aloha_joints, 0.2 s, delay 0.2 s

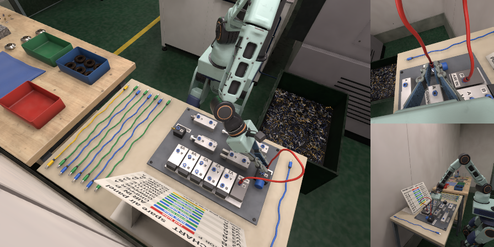R joints -36 35 -21 116 84 54 -138, 442 338 959, 0 71 -70, 100 0 0, 11. Torso joints 380. Base. Camera 860 223 1651, -51 -25 -82, -49 87 4
[-0.632, 0.608, -0.368, 2.023, 1.461, 0.940, -2.402, 0.08, 0.380, 0.000, 0.000, 0.000]

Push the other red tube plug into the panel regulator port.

[-0.608, 0.671, -0.361, 2.032, 1.538, 0.980, -2.501, 0.00, 0.380, 0.000, 0.000, 0.000]
